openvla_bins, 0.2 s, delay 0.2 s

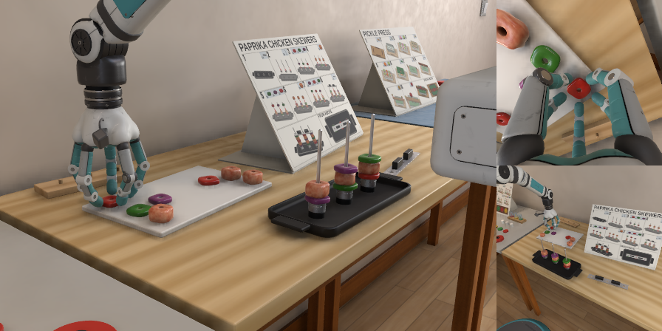R -234 46 902, -1 96 29, -73 -20 66, 46, tips 0 -31 147, 30 -10 147, 18 25 146, -19 25 147, -30 -10 146. Base. Camera 334, 0 -96 -29

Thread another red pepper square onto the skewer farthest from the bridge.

129 129 128 128 128 128 69 128 131 128 125 129 128 127 126 128 130 126 128 130 129 128 128 128 128
